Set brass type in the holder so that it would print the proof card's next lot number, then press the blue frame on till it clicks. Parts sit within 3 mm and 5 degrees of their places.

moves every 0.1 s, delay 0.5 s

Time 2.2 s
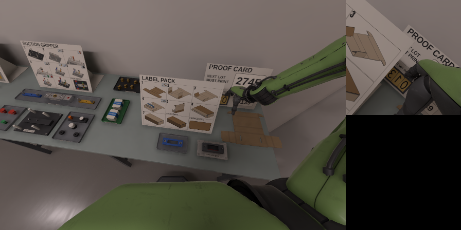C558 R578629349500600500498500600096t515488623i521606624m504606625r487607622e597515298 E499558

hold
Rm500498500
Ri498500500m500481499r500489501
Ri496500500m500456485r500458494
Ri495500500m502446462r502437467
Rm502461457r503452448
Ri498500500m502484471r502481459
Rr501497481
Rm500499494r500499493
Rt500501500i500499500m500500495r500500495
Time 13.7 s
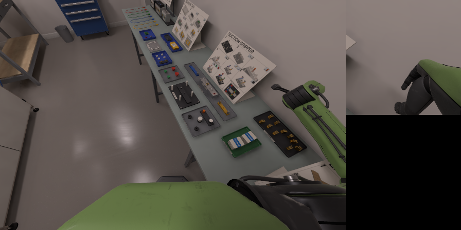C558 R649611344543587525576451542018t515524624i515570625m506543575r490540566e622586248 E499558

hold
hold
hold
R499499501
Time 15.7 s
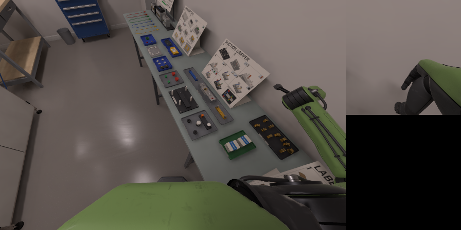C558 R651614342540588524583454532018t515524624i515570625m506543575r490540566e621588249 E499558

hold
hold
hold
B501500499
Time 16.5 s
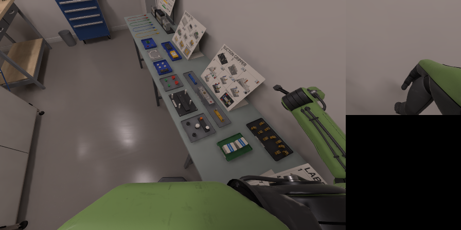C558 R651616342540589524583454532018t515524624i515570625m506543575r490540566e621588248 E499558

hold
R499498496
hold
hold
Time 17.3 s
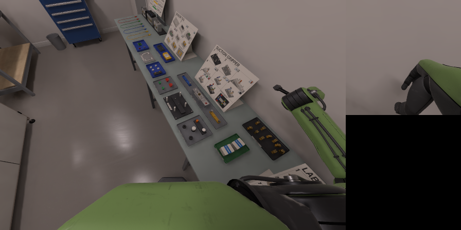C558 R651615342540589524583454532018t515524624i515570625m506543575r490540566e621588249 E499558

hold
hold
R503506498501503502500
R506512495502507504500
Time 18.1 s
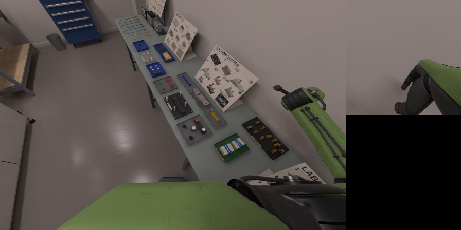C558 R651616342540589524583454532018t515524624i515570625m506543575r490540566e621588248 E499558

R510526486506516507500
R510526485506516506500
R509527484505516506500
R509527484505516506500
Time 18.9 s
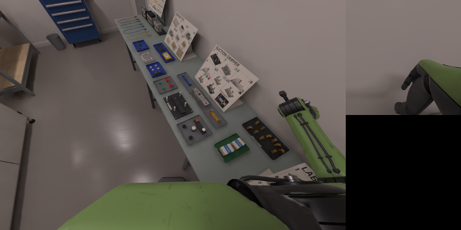C558 R660637331531592522595471488018t515524624i515570625m506543575r490540566e616597249 E499558

R504527483505517504500
R504526483505517503500
R503527483505517503500
R501527483505517502500
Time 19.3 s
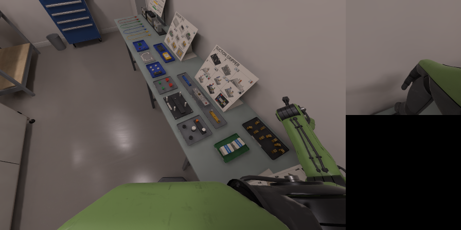C558 R663647325530593522592479466018t515524624i515570625m506543575r490540566e613600249 E499558

R500528482504517502500
R499527482504517502500
R498526484504516501500
R497524485504515501500
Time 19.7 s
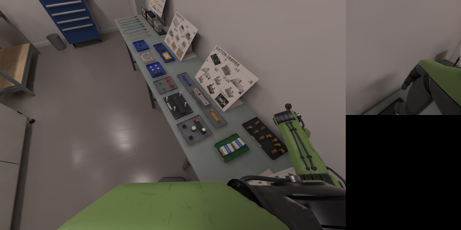C558 R665659318531592522581487442018t515524624i515570625m506543575r490540566e609605251 E499558

R497519488503512500500
R497513492502508500500
R498506496501504500500
hold
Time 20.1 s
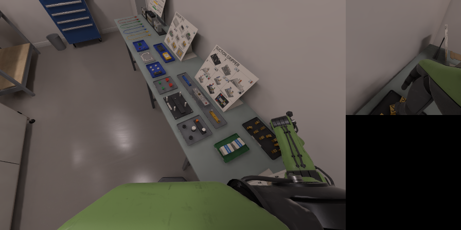C558 R665673310533592520562495422018t515524624i515570625m506543575r490540566e604609255 E499558

hold
hold
R506503498499500501500
R511507496498500502500
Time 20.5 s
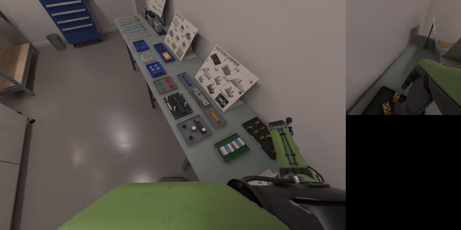C558 R664679306536591519551498414018t515524624i515570625m506543575r490540566e602611257 E499558

R511509497498500503500
R508510498499500503500
R505509499499500503500
R503508499499500503500
R501507499499500503500
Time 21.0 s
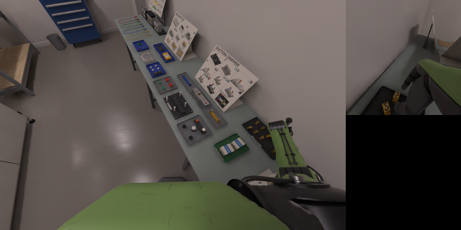C558 R665679305535592519551498414018t515524624i515570625m506543575r490540566e602611258 E499558

R500507499
R500504500500500501500
hold
hold
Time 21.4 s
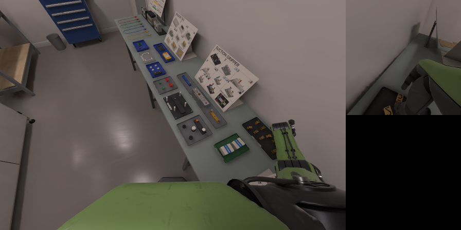C558 R669684304530594517551499414018t515524624i515570625m506543575r490540566e601609264 E499558

hold
R500501500500500501500t500504500i499495500
R500502501
Rt500504500i500495500
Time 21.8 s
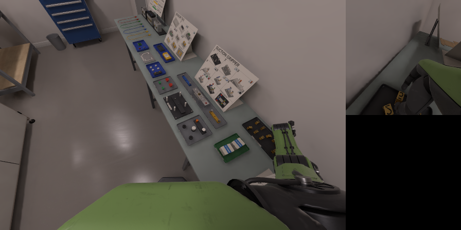C558 R669686304528595516551500414018t515524624i515570625m506543575r490540566e601609266 E499558

Rt500503500i501494500
Rt500503500i501495500
Rt500503501i500494500
Rt500503501i500494500
Rt500502500i500496499
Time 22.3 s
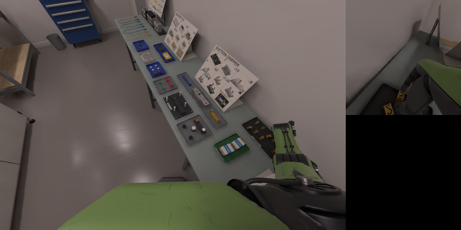C558 R669687304527595516551500414014t515527624i515567625m506543575r490540566e600608267 E499558

R500497500500500499500t501507497i502492497m500500498r500500498
R500492500500500497500t501513495i502488495m500500497r500500497
R500484500500501495500t501515495i502487495m500500497r500500497
R500477501501501493500t501515496i502487496m500500497r500500497
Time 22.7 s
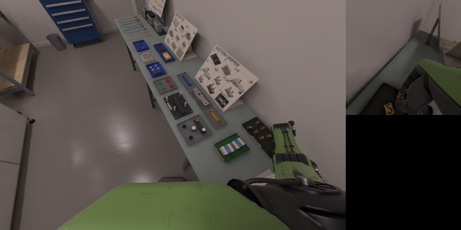C558 R669687304527595516551500414008t515530624i515562626m506543575r490540566e600608268 E499558

R503467506501502493500m500500497r500500497
R507458512501504494500i502486495m500500497r500500497
R510454517502505495500m500500497r500501497
R510454518502505496500
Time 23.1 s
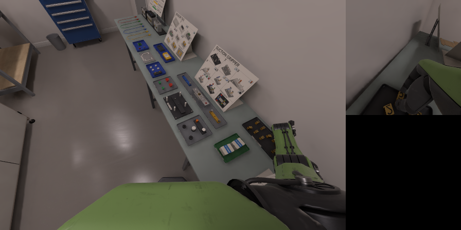C558 R669684304529594516551499414006t515530624i516559625m506543572r490540563e601609264 E499558

R509454517502504497500t502514496m500500497r500501498
R509452515503504497500
R507452514504504497500m500500497r500501498
R506452514504504497500
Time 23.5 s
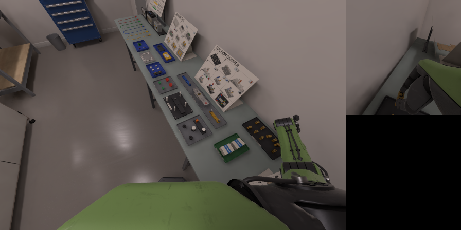C558 R671672307538591517548496412006t515531624i516560626m506544569r490540560e604607261 E499558

R506452513504504497500
R506451511504504497500m500501498r500501499
R505451509505504497500
R503451508505503498500
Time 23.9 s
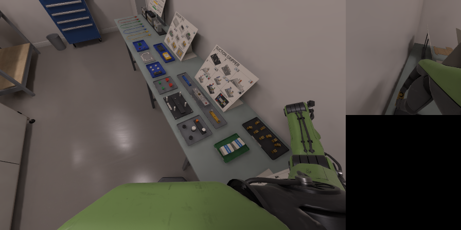C558 R675652314544588517542497409006t515531624i516559625m506544566r490541557e609601265 E499558

R503453507505503498500
R502457505505503498500
R501467502504502498500
R501478501503501499500
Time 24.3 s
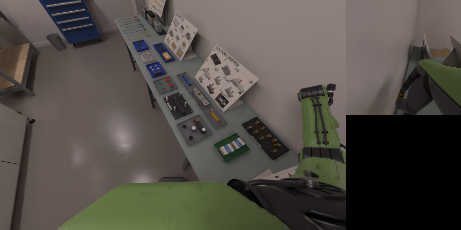C558 R678631320548585520537501407006t515531624i516559625m506544564r490543556e612593268 E499558

R501488500
hold
R499500500
hold
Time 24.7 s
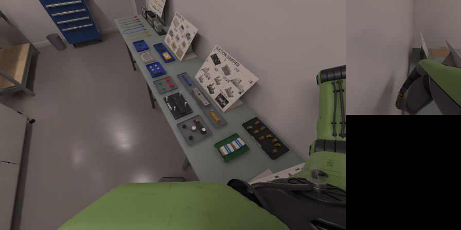C558 R680609323552582524532508406007t515531624i516559625m507545562r490543555e616585271 E499558

hold
hold
B500500499
B500500496
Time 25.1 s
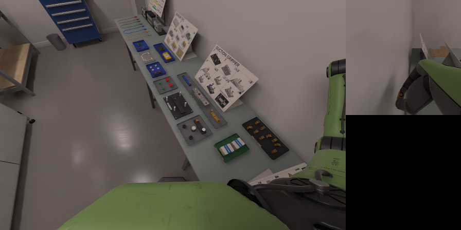C558 R680605324553581525531509405007t515531624i516559625m507545562r490543555e616584272 E499558

B500500490
B500500484
B500500478
B500500474
R500499499 B500500469
R500499499 B500500464
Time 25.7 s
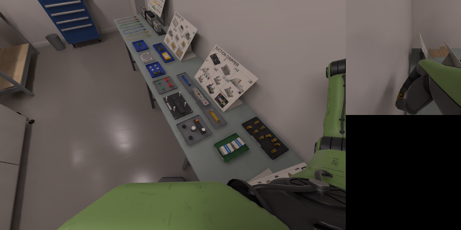C558 R680605324553581525531509405007t515531624i516559625m507545562r490543555e616584272 E499558

B500500459
R500500499500500500500 B500500454
B500500450
R500500499 B500500445
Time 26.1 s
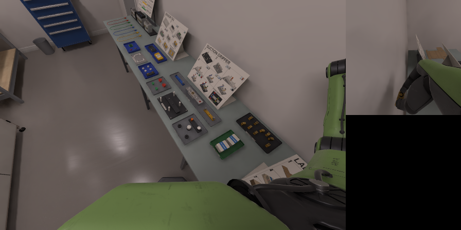C558 R680605324553581525531509405007t515531624i516559625m507545562r490543555e616584273 E499558

R500499499 B500500441
R500499499 B500500437
B501500434
B501500431
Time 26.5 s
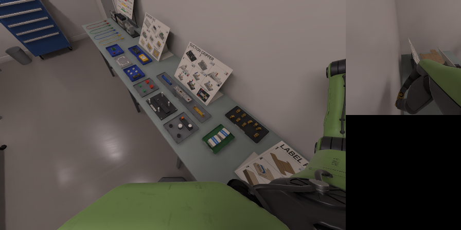C558 R680605323553581525531509405007t515531624i516559625m507545562r490543555e616584274 E499558

B500500428
B500500424
B500500421
B500500419
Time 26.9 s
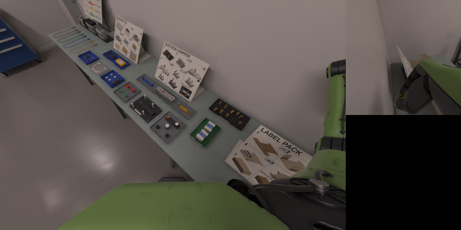C558 R680605323553581525531509405007t515531624i516559625m507545562r490543555e615584274 E499558

B500500417
R500499499 B500500416
Rt503515496i502487496 B500500414
B500500413
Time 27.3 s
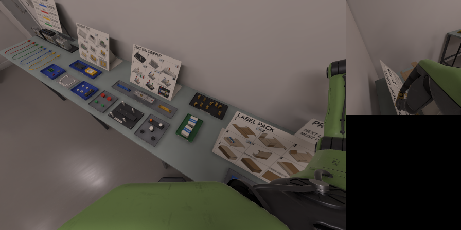C558 R680605323553581525531509405007t515531624i516559625m507545562r490543555e615584275 E499558

B501500412
B501500411
B500500411
Rt501513496i502485495 B500500412
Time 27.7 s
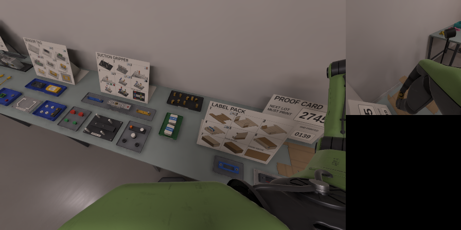C558 R680605323553581525531509405007t515531624i516559625m507545562r490543555e615584275 E499558

B500500412
B500500413
R499500499500501499500 B500500414
B500500416
